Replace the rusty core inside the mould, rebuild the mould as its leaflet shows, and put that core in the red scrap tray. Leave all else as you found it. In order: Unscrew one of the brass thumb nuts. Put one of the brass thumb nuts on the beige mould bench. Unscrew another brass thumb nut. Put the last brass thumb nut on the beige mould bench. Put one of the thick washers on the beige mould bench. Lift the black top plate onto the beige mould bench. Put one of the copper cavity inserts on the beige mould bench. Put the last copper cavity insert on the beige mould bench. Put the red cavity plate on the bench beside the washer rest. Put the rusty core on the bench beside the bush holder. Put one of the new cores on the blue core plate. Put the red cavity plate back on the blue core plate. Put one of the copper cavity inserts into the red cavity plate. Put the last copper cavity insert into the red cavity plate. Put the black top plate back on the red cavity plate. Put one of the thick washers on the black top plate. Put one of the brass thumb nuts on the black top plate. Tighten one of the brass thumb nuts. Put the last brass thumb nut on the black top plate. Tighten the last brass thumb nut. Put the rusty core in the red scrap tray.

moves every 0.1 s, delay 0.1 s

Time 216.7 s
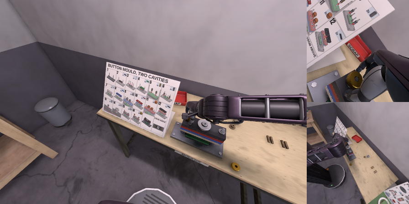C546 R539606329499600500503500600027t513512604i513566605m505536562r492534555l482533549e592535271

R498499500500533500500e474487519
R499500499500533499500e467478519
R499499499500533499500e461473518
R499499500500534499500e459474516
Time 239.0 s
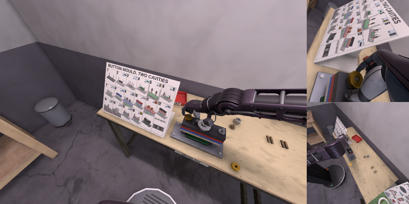C546 R538606329499600501439499579027t512512605i513567606m506536558r491535550l482534545e594531267

Rr500499503
R498500500499505499500l500500501
R498500499499516499500r500500502
R498500499499526499500l500500501
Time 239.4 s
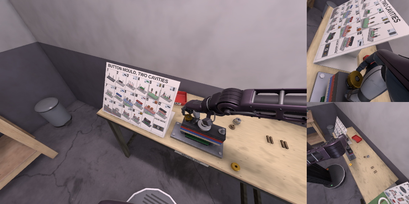C546 R538606329500600500443500582027t512512605i513567605m506537562r491533554l482533548e594531267

R498499499500532500500r500500501l500500501
R499499500501534500500l501499502
R499499500501535500500
R498500500500534500500
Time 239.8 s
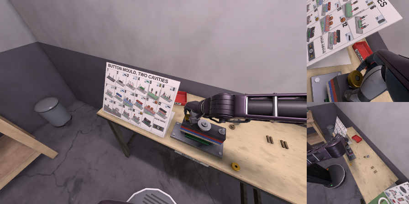C546 R539606329500600500480500598027t512512605i513567605m506537562r491533555l482533550e593533268

R498500500500534500500
R498500500500534500500
R498500500500534500500e477494519
R498500499500533500500e468482519
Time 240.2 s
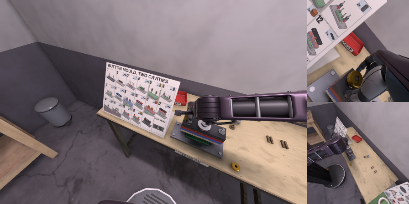C546 R539606329499600500525500597027t512512605i513567605m506537562r492533555l482532550e589535274

R498499500500533499500e462475518
R498499500500534499500e459475516
R499499499500534499500e460479514
R499499499500533500500e459479512
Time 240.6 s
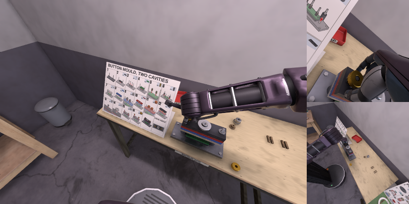C546 R539605328500600500564500577027t512512605i513567605m506537562r492533555l482532550e576527281

R499499500500533500500e459482510
R499499500500533500500
R499499500500533499500
R499499499499529500500
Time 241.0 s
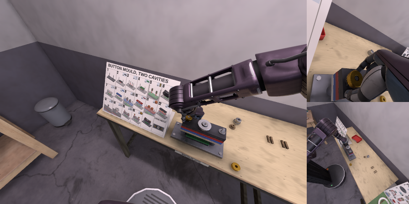C546 R540605328500600501591500542027t512512605i513567605m506537562r492533555l482532550e562521285

R499500499500518500500
R499500499
hold
Rt500505500i500495500
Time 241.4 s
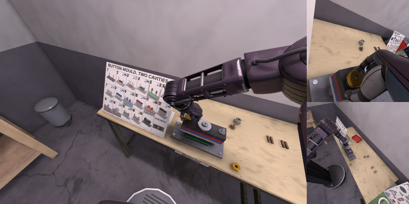C546 R539605327500600501598500521027t512512605i513567605m506537562r492533555l482532550e558523287

hold
Rt500505500i500495500
Rt500504500i500496500
Rt500504500i500496500
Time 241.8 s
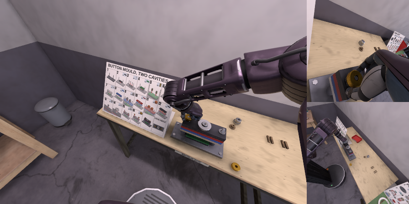C546 R539605327500600501598500522020t513517605i513562605m506537562r492533555l482532550e558523287

Rt500504500i500501500
Rt500505500
Rt500504499i500495499l500500499
Rt501508498i501490499m500500498r500501498l500500498
Rt501505498i501492499m500500497r500500497
Rt501507499l501500498
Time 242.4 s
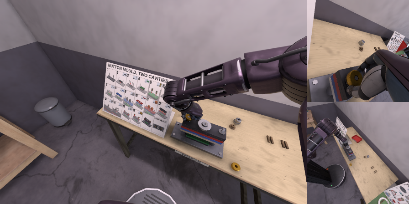C546 R539605327500600501598500522016t513520604i513560605m506537561r492534554l482532549e558523287

Ri501493499m500500497r500500498l501500498
Rr500500498l501500498
Rt501508498i501492499m500500497r500500498l500500498
Rr500500498
Rt500508498m500500497r500501498l500501498
